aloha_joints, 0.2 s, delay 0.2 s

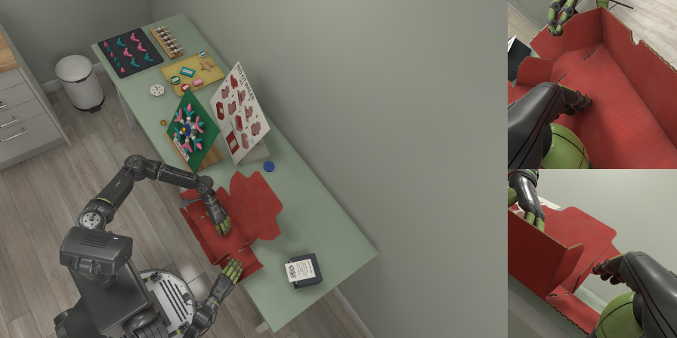R joints -23 26 -12 127 15 -5 3, 409 -138 873, 75 33 -57, 53 23 82, 96, tips 15 -12 123, 21 106 124, 4 106 126, -13 107 122, -28 105 102. L joints 69 38 -77 91 100 -61 -48, 469 75 866, 1 -2 -100, 2 100 -2, 96, tips 15 12 123, 21 -105 125, 4 -106 125, -12 -107 122, -28 -103 103. Torso joints 397. Base. Camera 171 -390 2444, 34 33 -88, 82 -57 10
[1.206, 0.663, -1.351, 1.584, 1.753, -1.069, -0.829, 1.00, 0.015, 0.012, 0.123, 0.021, -0.105, 0.125, 0.004, -0.106, 0.125, -0.012, -0.107, 0.122, -0.028, -0.103, 0.103, -0.406, 0.450, -0.201, 2.211, 0.262, -0.086, 0.057, 1.00, 0.015, -0.012, 0.123, 0.021, 0.106, 0.124, 0.004, 0.106, 0.126, -0.013, 0.107, 0.122, -0.028, 0.105, 0.102, 0.397, 0.000, 0.000, 0.000]

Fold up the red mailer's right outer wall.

[1.209, 0.650, -1.372, 1.572, 1.729, -1.082, -0.811, 1.00, 0.015, 0.013, 0.123, 0.021, -0.106, 0.124, 0.003, -0.101, 0.127, -0.012, -0.106, 0.122, -0.028, -0.104, 0.102, -0.325, 0.427, -0.229, 2.170, 0.261, -0.125, 0.057, 1.00, 0.016, -0.012, 0.124, 0.021, 0.105, 0.124, 0.004, 0.107, 0.126, -0.013, 0.106, 0.122, -0.028, 0.105, 0.102, 0.397, 0.000, 0.000, 0.000]
